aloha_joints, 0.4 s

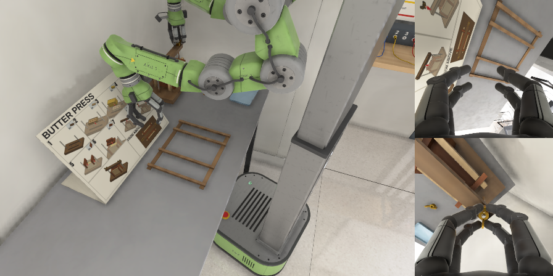R joints -6 43 5 55 132 131 165, 649 -142 170, 0 -1 -100, 89 -45 0, 2, tips 19 -7 145, 18 11 146, -18 6 146, -18 -11 146. L joints 20 -30 86 45 67 -157 84, 375 308 160, -27 -7 -96, -78 -57 26, 46, tips 18 30 146, 18 -31 147, -18 -31 146, -18 31 146. Torso joints 807. Base. Camera -200 742 819, 41 -54 -74, -79 -61 0
[0.343, -0.527, 1.503, 0.777, 1.167, -2.747, 1.459, 0.36, 0.018, 0.030, 0.146, 0.018, -0.031, 0.147, -0.018, -0.031, 0.146, -0.018, 0.031, 0.146, -0.099, 0.751, 0.096, 0.962, 2.311, 2.278, 2.885, 0.02, 0.019, -0.007, 0.145, 0.018, 0.011, 0.146, -0.018, 0.006, 0.146, -0.018, -0.011, 0.146, 0.807, 0.000, 0.000, 0.000]

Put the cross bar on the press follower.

[0.343, -0.528, 1.504, 0.777, 1.168, -2.747, 1.460, 0.36, 0.018, 0.031, 0.146, 0.018, -0.032, 0.146, -0.018, -0.031, 0.146, -0.018, 0.031, 0.146, -0.099, 0.745, 0.097, 0.967, 2.310, 2.280, 2.884, 0.25, 0.019, -0.025, 0.146, 0.018, 0.027, 0.146, -0.018, 0.026, 0.146, -0.018, -0.028, 0.146, 0.807, 0.000, 0.000, 0.000]
